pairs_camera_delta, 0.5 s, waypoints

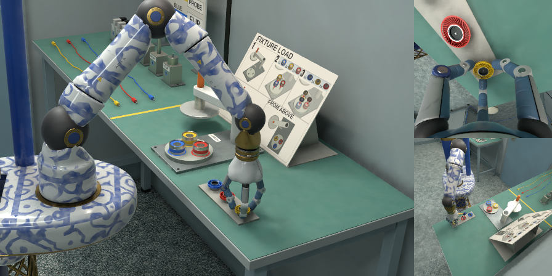R 91 178 1758, -5 89 45, 86 27 -43, 38, tips 0 -26 147, 23 13 147, -24 14 147. Base. Camera 973, 4 -89 -45

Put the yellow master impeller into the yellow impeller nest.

position x=+0 y=-5 z=-3 rotation rx=+0.0 ry=+0.0 rz=-0.1 grip=-18 thumb thumb_x=+0 thumb_y=+9 thumb_z=-4 index index_x=-13 index_y=-8 index_z=-6 middle middle_x=+12 middle_y=-7 middle_z=-5 | base forward=+0 left=+0 turn_left=+0.0
